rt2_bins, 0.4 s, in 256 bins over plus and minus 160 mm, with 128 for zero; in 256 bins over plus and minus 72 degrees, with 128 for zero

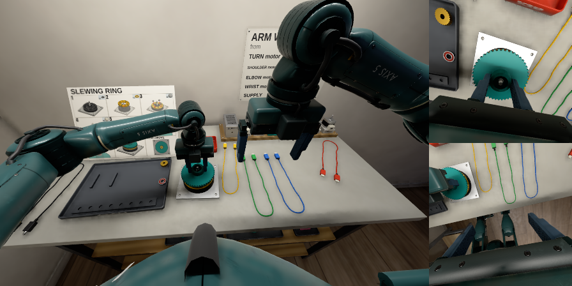R 327 -133 255, 0 0 -100, 0 -100 0, 110. L 439 36 81, 0 0 -100, 3 -100 0, 42. Base. Camera 113 -5 482, 75 -4 -66, -6 -100 0

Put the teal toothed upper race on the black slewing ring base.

0 128 128 128 128 128 128 0 128 128 121 128 128 128 184 128 128 128
